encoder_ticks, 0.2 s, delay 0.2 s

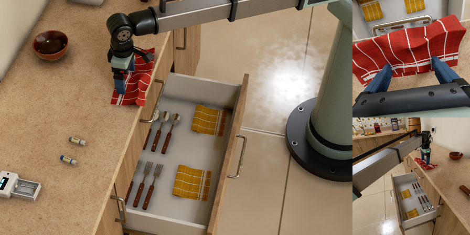R joints 9 95 222 222 0 -95 36, 981 -140 449, 1 0 -100, 70 72 0, 94. Camera 1451 991 1770, -31 -54 -78, -86 51 -1
2145,3128,222,222,2045,971,2452,94

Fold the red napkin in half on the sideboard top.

2141,3146,218,218,2046,953,2458,94
